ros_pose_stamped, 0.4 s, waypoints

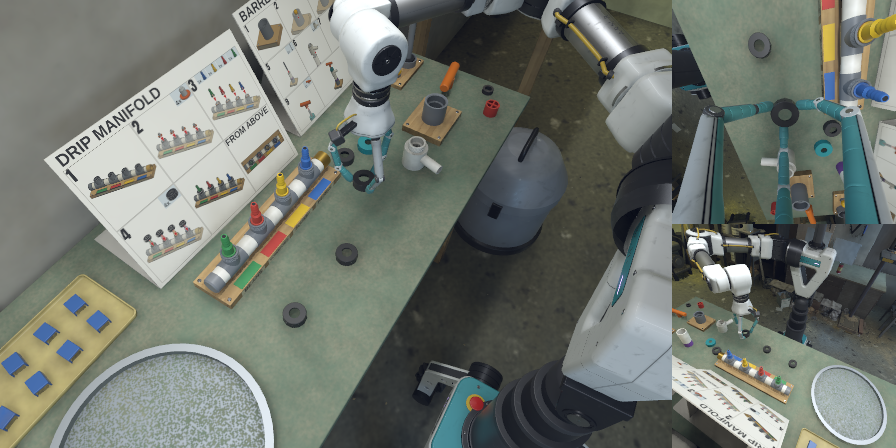R 488 -146 108, -1 0 -100, 76 -66 -1, 37, tips 0 -24 199, 23 13 199, -21 12 199. Base. Camera 223 403 827, 29 -49 -82, -85 -52 1
pose: {position: {x: 0.4878, y: -0.1462, z: 0.1076}, orientation: {x: -0.910, y: -0.415, z: 0.004, w: 0.003}}
gripper: {position: 0.0374}
thumb: {thumb_x: 0.0000, thumb_y: -0.0243, thumb_z: 0.1987}
index: {index_x: 0.0233, index_y: 0.0134, index_z: 0.1994}
middle: {middle_x: -0.0209, middle_y: 0.0120, middle_z: 0.1993}
base: {forward: 0.0000, left: 0.0000, turn_left: 0.000}

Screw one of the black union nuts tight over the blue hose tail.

pose: {position: {x: 0.5890, y: -0.1405, z: 0.1533}, orientation: {x: -0.720, y: -0.693, z: -0.001, w: 0.002}}
gripper: {position: 0.0224}
thumb: {thumb_x: 0.0000, thumb_y: -0.0118, thumb_z: 0.1954}
index: {index_x: 0.0056, index_y: 0.0028, index_z: 0.1936}
middle: {middle_x: -0.0042, middle_y: 0.0028, middle_z: 0.1939}
base: {forward: 0.0001, left: 0.0001, turn_left: 0.000}
